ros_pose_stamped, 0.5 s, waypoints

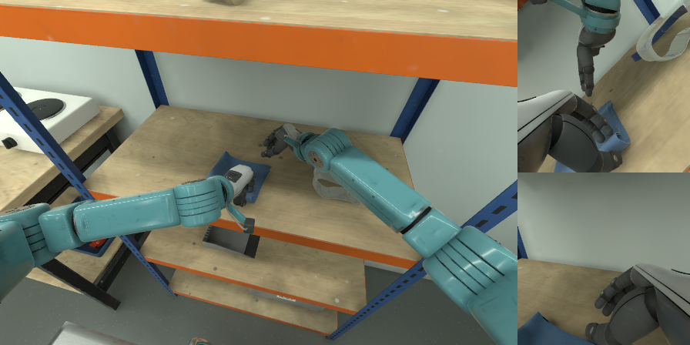R 609 115 1013, 5 69 -72, 100 0 7, 22, tips 16 28 124, 21 66 125, 4 65 125. L 471 138 970, 27 -3 -96, -96 10 -27, 24, tips 15 -28 124, 21 -66 126, 4 -66 125. Camera 121 19 1444, 67 16 -73, 24 -97 0
right_pose: {position: {x: 0.6086, y: 0.1147, z: 1.0126}, orientation: {x: -0.646, y: -0.665, z: -0.287, w: 0.241}}
right_gripper: {position: 0.0223}
right_thumb: {thumb_x: 0.0156, thumb_y: 0.0281, thumb_z: 0.1243}
right_index: {index_x: 0.0210, index_y: 0.0656, index_z: 0.1253}
right_middle: {middle_x: 0.0044, middle_y: 0.0653, middle_z: 0.1252}
left_pose: {position: {x: 0.4714, y: 0.1382, z: 0.9700}, orientation: {x: -0.662, y: 0.737, z: -0.102, w: 0.090}}
left_gripper: {position: 0.0235}
left_thumb: {thumb_x: 0.0152, thumb_y: -0.0277, thumb_z: 0.1242}
left_index: {index_x: 0.0210, index_y: -0.0660, index_z: 0.1256}
left_middle: {middle_x: 0.0041, middle_y: -0.0665, middle_z: 0.1255}

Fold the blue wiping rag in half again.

right_pose: {position: {x: 0.6086, y: 0.1148, z: 1.0126}, orientation: {x: -0.646, y: -0.665, z: -0.287, w: 0.241}}
right_gripper: {position: 0.0227}
right_thumb: {thumb_x: 0.0157, thumb_y: 0.0275, thumb_z: 0.1241}
right_index: {index_x: 0.0206, index_y: 0.0658, index_z: 0.1255}
right_middle: {middle_x: 0.0043, middle_y: 0.0657, middle_z: 0.1252}
left_pose: {position: {x: 0.4618, y: 0.1394, z: 0.9692}, orientation: {x: -0.662, y: 0.737, z: -0.102, w: 0.090}}
left_thumb: {thumb_x: 0.0147, thumb_y: -0.0276, thumb_z: 0.1241}
left_index: {index_x: 0.0210, index_y: -0.0662, index_z: 0.1256}
left_middle: {middle_x: 0.0041, middle_y: -0.0664, middle_z: 0.1258}
